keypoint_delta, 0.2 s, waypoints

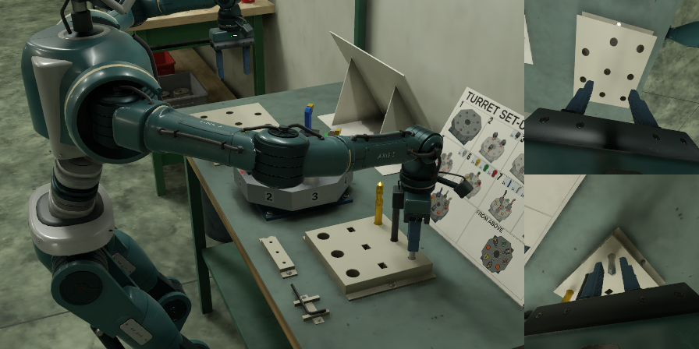R 268 728 1058, 0 100 0, -19 0 -98, 29. L -102 586 1692, 0 100 0, -95 0 -33, 61. Base. Camera 798, -2 47 88, 100 4 0

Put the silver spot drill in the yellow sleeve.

R500500500495499472505500528 L500500500501499500501499500 B499500500
